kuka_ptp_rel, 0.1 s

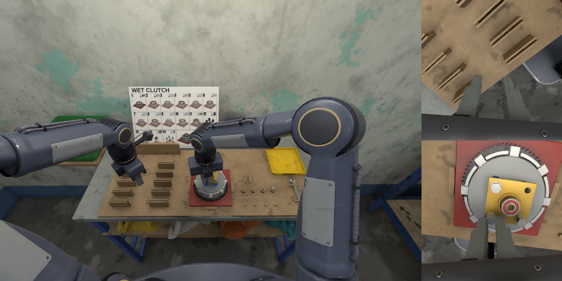R joints -21 46 14 95 -33 57 42, 440 11 115, 0 0 -100, 22 -98 0, 9. L joints 23 19 28 109 -34 60 -22, 413 246 164, 0 0 -100, -71 -70 0, 24. Torso joints 588. Base. Camera 54 0 723, 70 -1 -72, -1 -100 0

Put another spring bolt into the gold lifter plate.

R: PTP_REL {A1 -2.27, A2 -0.12, A3 -3.08, A4 -0.14, A5 2.52, A6 -0.83, A7 10.96}
R: GRIP(0.2)
